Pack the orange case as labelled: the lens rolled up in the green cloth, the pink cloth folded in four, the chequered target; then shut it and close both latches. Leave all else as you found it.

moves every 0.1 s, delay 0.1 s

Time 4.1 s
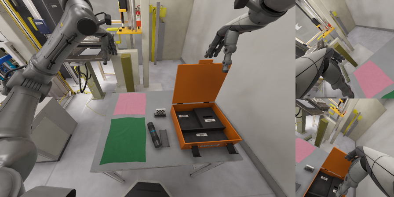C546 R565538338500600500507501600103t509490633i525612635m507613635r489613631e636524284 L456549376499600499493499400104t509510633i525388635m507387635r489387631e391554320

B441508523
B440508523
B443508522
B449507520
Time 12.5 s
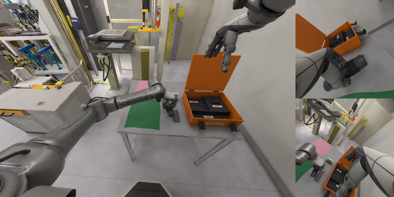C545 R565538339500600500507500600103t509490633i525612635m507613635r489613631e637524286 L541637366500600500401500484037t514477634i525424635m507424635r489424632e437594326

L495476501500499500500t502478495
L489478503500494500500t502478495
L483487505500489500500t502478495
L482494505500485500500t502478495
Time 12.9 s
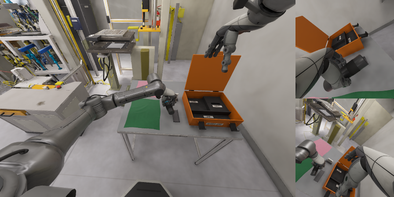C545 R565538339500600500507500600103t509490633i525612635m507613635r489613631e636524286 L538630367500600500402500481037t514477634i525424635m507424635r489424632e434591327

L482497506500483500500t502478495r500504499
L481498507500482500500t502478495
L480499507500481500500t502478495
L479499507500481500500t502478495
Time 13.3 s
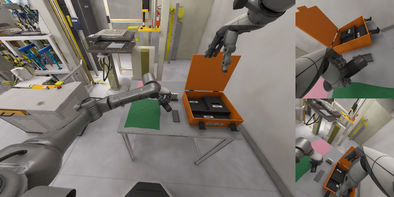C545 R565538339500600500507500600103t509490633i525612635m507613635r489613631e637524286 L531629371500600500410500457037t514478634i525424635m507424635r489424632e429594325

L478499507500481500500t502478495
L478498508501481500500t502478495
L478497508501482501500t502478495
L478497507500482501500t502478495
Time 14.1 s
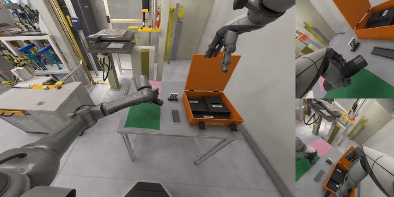C545 R565538339500600500507500600103t509490633i525612635m507613635r489613631e637525286 L512628378501600499449500414037t514478634i525424635m507424635r489424632e421601319

L482500506500481501500t502478495
L485502505500481501500t502478495
L486505504500482501500t502478495
L485510504500487501500t502478495
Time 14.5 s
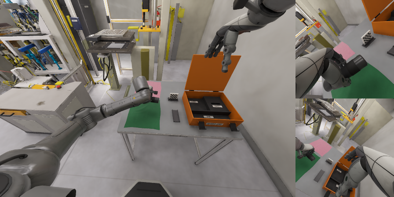C545 R566538339500600500507500600103t509490633i525612635m507613635r489613631e637525286 L505629382500600499475499403037t514478634i525424635m507424635r489424632e422604317

L484517505500492500500t502478494
L488527503500496500500t502478494
L494533501t501478495
L498529499t501478495e500509493
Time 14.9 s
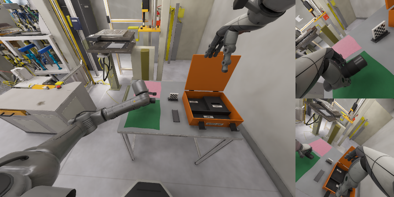C545 R565538339500600500507500600103t509490633i525612635m507613635r489613631e637525286 L499637384500600499490499401037t514477634i525424635m507424635r489424632e421608314

L500522499t501478495e501506495
L500515498501500500500t501478495e502505496
L499511498t501478495e502504497
L499505499t501478495e501502499
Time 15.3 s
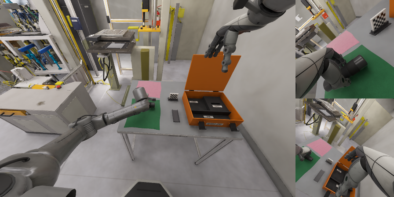C545 R565538339500600500507500600103t509490633i525612635m507613635r489613631e637525286 L498649384500600499490499401037t514478634i525424635m507424635r489424632e421612311

Lt501477495
Lt501477495
Lt501477494
Lt501477494
R497500499500500501500 Lt501477494
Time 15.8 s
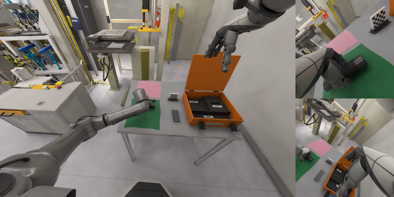C545 R566538339500600500507500600103t509490633i525612635m507613635r489613631e637525286 L498650384500600500490500401037t514478634i525425635m507424635r489424632e421612310

R492501499500500504500 Lt501478495
R486503499500499507500 Lt501478495
R480505498499499512500 Lt501478495
R474506497498499517500 Lt501478494
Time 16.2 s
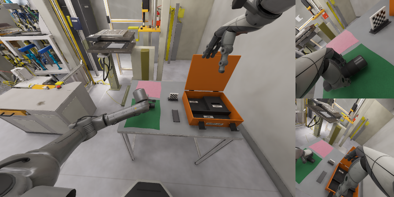C545 R562539340494600500507500600103t509490633i525612635m507613635r489613631e637526287 L498650384500600500490500401037t514477634i525424635m507424635r489424632e421612310

R468506495497499521500 Lt501478494
R464504493495499525500 Lt501478495
R460501490493500530500 Lt501478495
R459496487490501535500 Lt501478495
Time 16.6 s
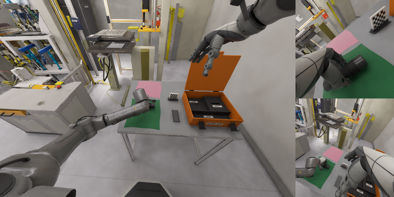C545 R548541338464593495504507600103t509490633i525612635m506613635r489613631e637535290 L498650384500600500490500401037t514478634i525425635m507424635r489424632e421612310

R461490484487502539500 Lt501477495
R465482482483503543500 Lt501478495
R472472482478503547500e501550496 Lt501477495
R483464483473504551500 Lt501477495
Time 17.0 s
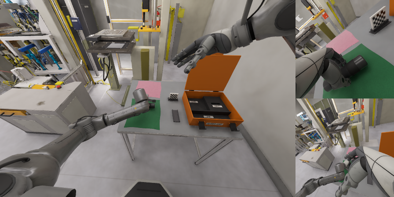C545 R529536331420557483498526596103t509490633i525612635m506613635r489613631e637551291 L498650384500600500490500401037t514478634i525425635m507424635r489424632e421612310

R497456487468504554500 Lt501477495
R510453494463503556500e496558485 Lt501477495
R516457505457500555500e495549486 Lt501478495
R513467517453496552500e491538493 Lt501477494
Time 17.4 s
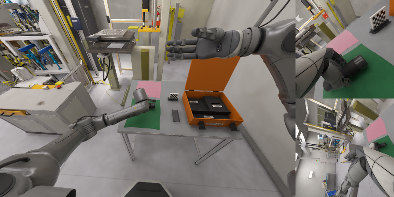C545 R526514326405474482470556577103t509490633i525612635m506613635r489613631e636573286 L498650384500600500490500401037t514478634i525425635m507424635r489424632e421612310

R508479528450493549500e488529500 Lt501477494
R507489535449491547500e488522503 Lt501477495
R511498537448490547500 Lt501478495
R518507538448489548500 Lt501478495
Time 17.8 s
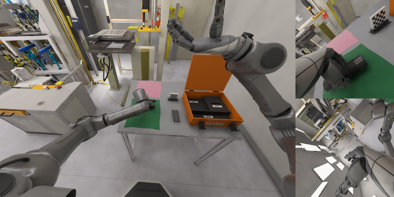C545 R534501339450416520420554528103t509490633i525612635m506613635r489613631e633584285 L498650384500600500490500401037t514477634i525425635m507424635r489424632e421612310

R523517540449489548500 Lt501478495
R523531542448490548500 Lt501478495
R520547541448493547500e492515498 L499500499t501478495
R516562537449496545500e493515496 Lt501478495i499512498
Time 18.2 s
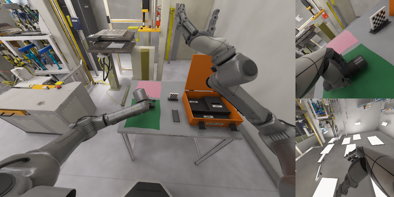C545 R546509360500438579401490492103t509490633i525612635m506613635r489613631e629592285 L498650384500600500490500401037t514477634i525425635m507424635r489424632e421612310

R512573529450499543500e492516496 Lt501478495
R507580520451502540500e492514497 Lt501478495
R503586511453505537500e493512497 Lt501478495i499512497
R499586500455509533500e493511498 Lt501478495m499506498
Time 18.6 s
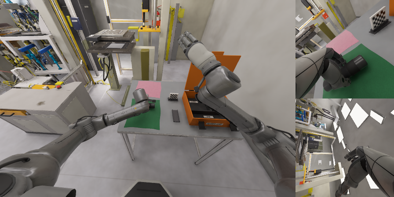C545 R553543375514515598429433521103t509490633i525612635m506613635r489613631e626599283 L498650384500600500490500401037t514477634i525424636m507424635r489424632e421613310

R497584489457511528500e493510499 Lt501478495
R496579480460513523500e494509499 Lt501478495
R496573474463514518500e494508499 Lt501478495
R496564469467514514500e494507499 Lt501478495
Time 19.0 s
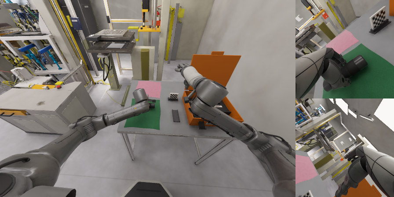C545 R552583370506574567468438572103t509490633i525612635m506613635r489613631e624604281 L499650384500600500490500401037t514477634i525425636m506424635r489424632e421612310

R497555467470514510500e495506500 Lt501478495
R499547467474513506500e495505501 Lt501478494
R500539469478512504500e496504500 Lt501478495m500506498
R500530472481510502500e496503501 Lt501478495
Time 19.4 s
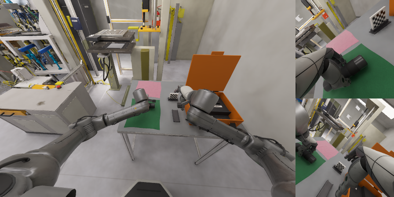C545 R551610355500596527494473596103t509490633i525612635m506613635r489613631e622608279 L499650384500600500490500401037t514477634i525425636m506424635r489424632e421612311

R500523476485508500500e496502502 Lt501478495
R500517480488506500500e497502502 Lt501478495
R500511485492505500500e498501501 Lt501478495
R500505492495503499500e498500502 Lt501478495
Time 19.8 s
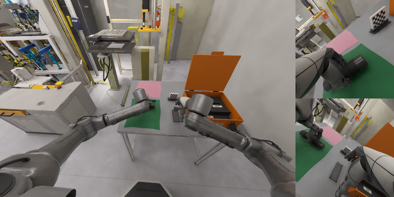C545 R551621344499600504507496600103t509490633i525612635m506613635r489613631e621609278 L499650384500600500490500401037t514477634i525425636m506424635r489424632e421612311

R500501497 Lt501478495
Lt501478495
R499499499 Lt501478495
Lt501478495
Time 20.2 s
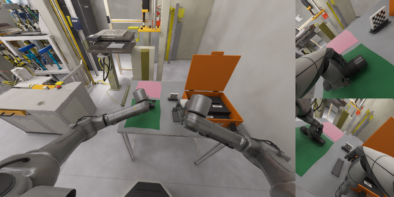C545 R552623341500600500510500599103t509490633i525612635m506613635r489613631e620610278 L499650384500600500490500401037t514477634i525425636m506424635r489424632e421613310

Lt501478495
Lt501478495
R499498499 Lt501478495r500504498
R499498498 Lt501478495
Lt501478494r500504499
R499499499 Lt501478494r500503499
Lt501478494
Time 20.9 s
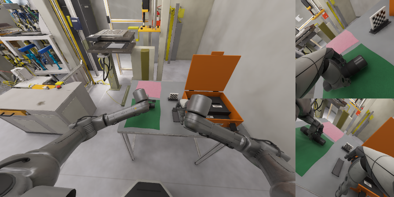C545 R551623341500600500510500600103t509490633i525612635m506613635r489613631e620610279 L499650384500600500490500401037t514478634i525425636m506425635r489424631e421613310

Lt501478495
Lt501478495
Lt501478495r500503499
L499500499t500487498i499507499m500503499r500501500
Lt500499500i500501500m500501500r500501500
Lt500501500i500499500m500499500r500499500
hold
Li500499500m500499500r500498500
L500499499t500501500i500499500m500498500
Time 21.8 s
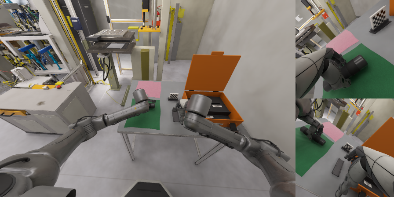C545 R551623341500600500510500600103t509490633i525612635m506613635r489613631e620610279 L498651384500600499490499401040t514480634i525423636m506423635r489423631e421613310

Lt499504500i500495500m500495500r500496500
Lt499508500i500491500m500491500r500492500
Lt499509500i500489500m500489500r500489500
Lt498509500i500489500m500489500r500488500
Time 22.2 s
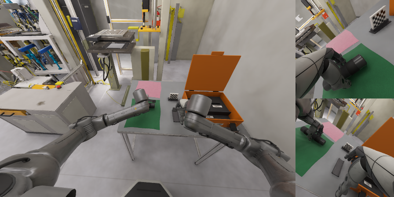C545 R551623341500600500510500600103t509490633i525612635m506613635r489613631e620610279 L498651384500600500490500401049t513484634i525418636m506418635r489418631e421613310

Lt499507500i500491500m500491500r500491500
Lm500495500
Lt500501500
hold
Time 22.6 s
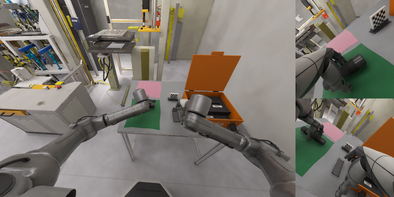C545 R551623341500600500510500600103t509490633i525612635m506613635r489613631e620610279 L499651384500600500490500401071t511493634i525406636m506406635r489406631e421613310

L499494499
L499484500
R496501499t500503501i500497501m500497500r500497500 L498474499
R490504500t501506501i500494501m500493500r500493500 L497466497
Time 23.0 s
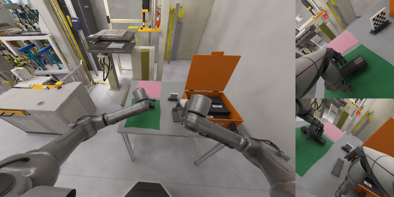C545 R551623341500600500510500600103t509490633i525612635m506613635r489613631e620610279 L498648384500600500490500401071t511493634i525405636m506405635r489405631e421612311

R482508501501500500500t501509500i500491500m500491500r500491500 L490469489
R473513502t502510500i500490499m500490500r500490500 L479480477e478498494
R466516503501500500500t502509499i500491499m500490500r500490500 L470492467e468504484
R463516503t500504500i500499500m500498500r500495500 L466499464500500500500e465507477
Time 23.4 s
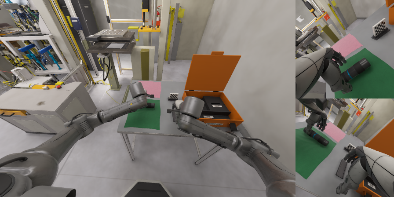C545 R544627342500600500510500599086t510500634i525601635m506603635r489603631e614613281 L494636379500600500490500401071t511493634i525405636m506405635r489405631e415609311

R464517503501500500500t501517500i500491501m500494500r500496500 L465502463e465508474
R466518502t500502500i500497500m500497500 L465503462500500500500e464506472
R471517500501500500500t500508500i500495500m500497500 L468504463e467504471
R477516500t499494500i500502500 L473506467500500501500
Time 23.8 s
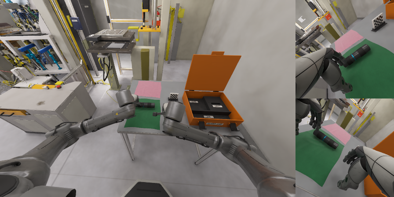C545 R529635344500600501510499599065t512513634i525593636m506595635r489596631e602618286 L479636364501600501490501401071t511493634i525405636m506405635r489405631e400612300

R483516500 L480511472
R487517500 L488518480
R490518501 L493521487
R493516501 L496521491
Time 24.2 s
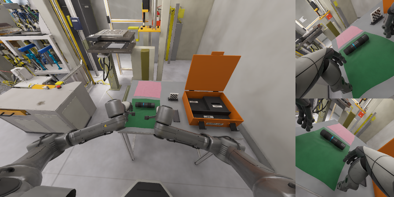C545 R520642345501600502510498599071t512507634i525595636m506595635r489596631e595622287 L470641353500600502490502401071t511493634i525405636m506405635r489405631e390615288

R495512500 L498516493
R498505499
L500501498
hold
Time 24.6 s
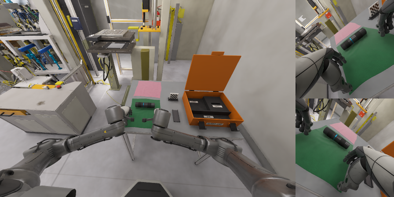C545 R518648345501600502510498599071t511507634i525595636m506595635r489596631e593623286 L469647350500600501490501401071t511493634i525405636m506405635r489405631e389617283

hold
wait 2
R501499499 L502499499
R502499499
hold
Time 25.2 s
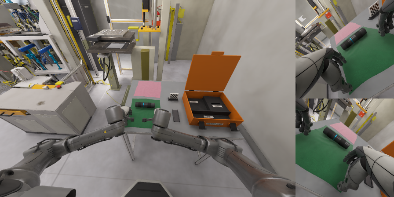C545 R518648345500600502510498599071t511507634i525595636m506595635r489596631e593623286 L469648350500600501490501401071t511493634i525405636m506405635r489405631e389617283

hold
hold
R500504499 L500505498
R500509500501499500500e504499499 L500511498
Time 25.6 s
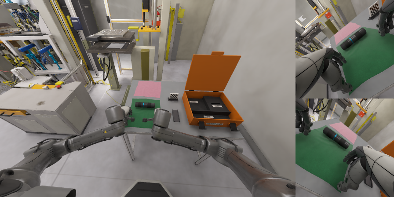C545 R518648345500600502510498599071t511507634i525595636m506595635r489596631e594623285 L469648350500600501490501401071t511493634i525405636m506405635r489405631e389618284

R501511500 L499512498
R501510501t500501500m500498500r500498500 L499510499t500498500m500502500r500502500
R500506501t501504500i500497500m500495500r500495500 L500506501t501496500i499503500m500504500r500504500
R500502502i500495500m500495500r500495500 L501504502t501494500i499505499m500505500r500505500
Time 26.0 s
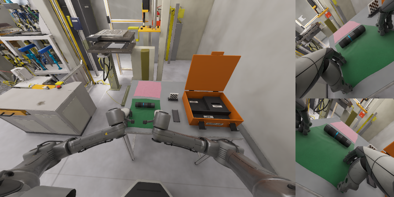C545 R518652346500600503509497600071t511507634i525595636m506594635r489594631e595624285 L468652350500600501490501401071t511493634i525405636m506406635r489406631e389619282

R500501504i500497500m500495500r500495500 L501504504t501494500i500507499r500505500e500499503
R500500505t501507500i500496500m500495500r500495500 L501503504t500498500i500504500m500506500r500505500
R500500505t502510500i500494500m500495500r500495500 L500503503i500505500m500508500r500505500
R500500504t502512500i500491500m500494500r500494500 L500502502i500506500r500506500
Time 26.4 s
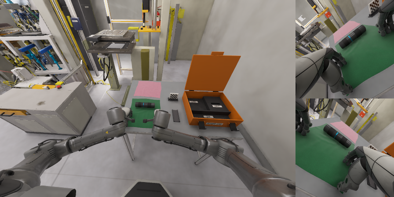C545 R518652348500600502509498600064t512508634i525589636m506587635r489587631e594623286 L469652352500600501490501401068t511496633i525413635m506411635r489413631e389618283

R501499503t502512500i500490500m500495500r500495500 L500502502t500497500i500505500m500508500
R501499503t502512500i500495499m500494500r500494500 L500501502i500506500m500510500r500505500
R500500503t502511500i500495499m500495500r500495500 L501501502i500508500m500511500r500504500
R500499503t502511500i500493500m500494500r500494500 L501501502i500509500m500512500r500506500
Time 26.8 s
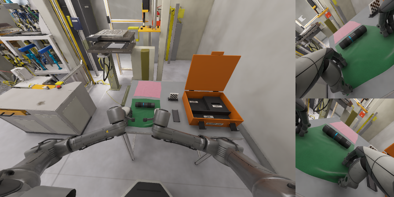C545 R518652349500600502509498600045t513518634i525579635m506580635r489580631e594623286 L469652353500600502490502401060t511495633i525419635m506418635r489419631e389618284

R500499503t502511500i500491500m500493500r500493500 L500501501i500510500m500498500r500507500
R501500503t502510500i500491500m500494500r500494500 L500501501500499500500t501487500i500503499m500502499
R501500503t502511500i500495500m500493500r500493500 L500501502t502470497i499509497m500507498r500504500
R501500503t501507500i500496500 L500500503500500500500t504456492i498517494m500512497
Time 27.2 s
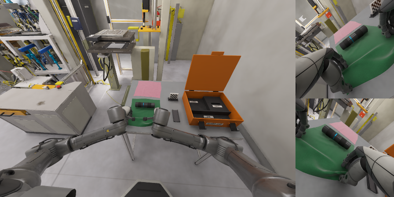C545 R518652351500600502509498600025t515528635i525569635m506572635r489572631e594622287 L469652354500600502490502400050t512492633i525428635m506422635r489427631e390618284

R501500502t501505500i500496500m500495500r500495500 Lt504457489i498519494m500513497r500504500
Rt501505499i500498500m500499500r500494500 Lt502473490i498517495m500513497r500506500
Rt502519494i499492497m500495498r500493500 Lt500484493i499514496m500512498r500509500
Rt504531488i498485494m500492496 Lt500483493i498517495m500509499r500510500
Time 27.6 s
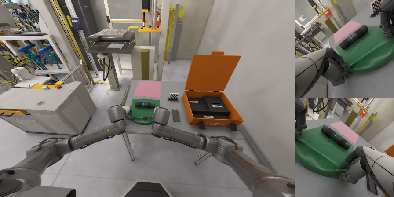C545 R519652352500600502509498600015t516534634i525565635m506567635r489565631e594622287 L469652355500600502490502401000t518456629i523441632m506439631r489433631e390618284

Rt503527489i498486495m500492497 Lt501480491i497519493m499508499r500509500
Rt501519491 Lt501479490i497520492m499509498r500508500
Rt501518492r500499500 Lt501480491i495519492m500509498r500507500
Rt501514494i499490496m500497499r500498500 Lt500485495i493515495m500507499r500506500
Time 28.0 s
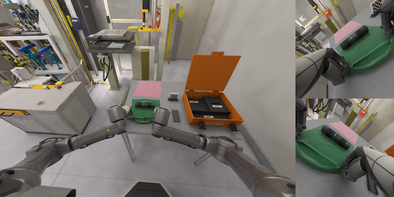C545 R519652352500600503509497600000t518547631i524561634m506561633r489561631e594622287 L469652355500600502490502401000t518454629i527444634m506445632r489444631e390618284

Rt500512495i499490497r500497500 L500501499t500489497i496515495m500505499
R501499499t500511496i499491497m500497500 Lt500490497i497516495m500506499
R501498499t500510496 L500501500t500490497
Rt500511496 Lt500489497
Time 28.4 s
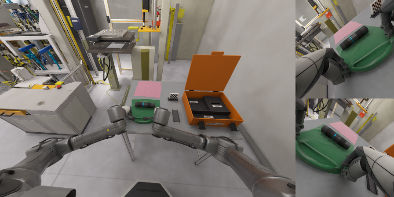C545 R519652351500600503509497600000t518546632i525560634m506560634r489558631e594622287 L469652355500600502490502401000t518456631i527445636m506447635r489449631e390618285

R500497500t500510496r500499500 L501500499t500489497m500506498
R500495500t500510496i499492497 L501497499t500489497i494512495
R499489500t500510496 L500490500t500489496
R499483500t500510497 L500484500t500489496i495513495
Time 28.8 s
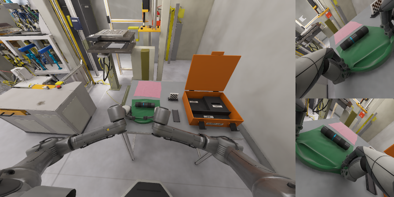C545 R519650352500600503509497600000t518547632i525560634m506560634r489557631e594622287 L469651355500600502490502401000t517457632i526445636m507447636r489449631e390618285

R500481500t500510497e500493509 L501481500t501488496m499506497
R501483500t500510497e500493508 L501483500t501488496
Rt500510496m500497499r500499500e500496505 Lt501488496
Rt500510496i498491497 L500497499t501488496
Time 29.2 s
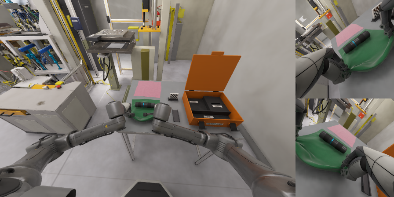C545 R519643352500600503509497600000t518547632i525561635m506561635r489557631e594620290 L469644355500600502490502401000t517458633i525445636m507448636r489449631e390616287

R500499499t500510496 Lt501488496
Rt500510496m500496498 Lt501488496
Rt500510496 Lt501488496
Rt500510496 Lt501488496
Rt500510496 Lt501488496
Rt500510496 Lt501488496
R501498500t500510496 L501497500t501488496
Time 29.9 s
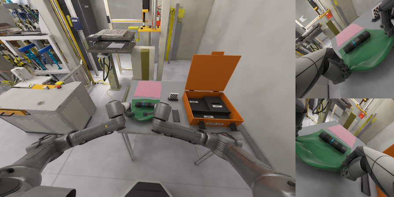C545 R519643352500600503509497600000t518547632i525560635m507560634r489556631e594619291 L469644355500600502490502401000t517458633i525445636m507448636r489449631e390615288

R501491504t500510496 L501490504t501488496
R501482509t500510496 L501481510t501488496
R502476515t500510496 L501476516t501488496e503486519
R503473520t500510496 L501474519t501488496e504484522
